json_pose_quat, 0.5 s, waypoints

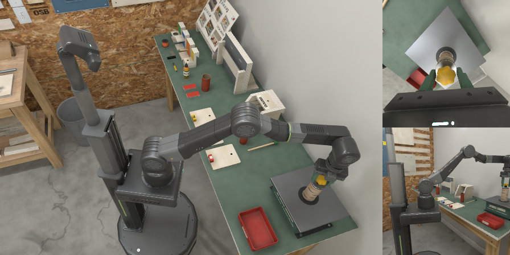R 768 -24 268, 0 0 -100, 98 -19 0, 51. Base. Camera 288 -621 1288, -7 61 -79, 99 13 2
{"arm": {"position": [0.768, -0.024, 0.268], "rotation": [0.001, -0.771, -0.636, 0.002], "gripper": 0.051}, "base": [0.000, 0.000, 0.000]}

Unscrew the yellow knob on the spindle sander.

{"arm": {"position": [0.767, -0.024, 0.268], "rotation": [-0.001, -0.897, -0.442, 0.001], "gripper": 0.038}}
